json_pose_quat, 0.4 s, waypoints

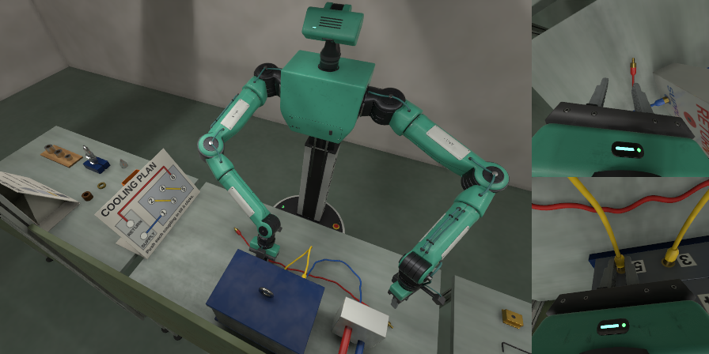R 657 -12 69, 38 0 -93, -1 100 -1, 16. L 587 501 128, 11 13 -99, 82 -58 1, 45. Base. Camera 1063 225 1138, -60 -30 -74, -43 90 -2
{"right": {"position": [0.657, -0.012, 0.069], "rotation": [0.191, -0.004, 0.982, -0.003], "gripper": 0.016}, "left": {"position": [0.587, 0.501, 0.128], "rotation": [0.033, -0.884, -0.459, -0.079], "gripper": 0.045}, "base": [0.000, 0.000, 0.000]}

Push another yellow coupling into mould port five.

{"right": {"position": [0.669, -0.012, 0.069], "rotation": [0.198, -0.004, 0.980, -0.002], "gripper": 0.000}, "left": {"position": [0.589, 0.501, 0.127], "rotation": [0.034, -0.885, -0.459, -0.078]}}
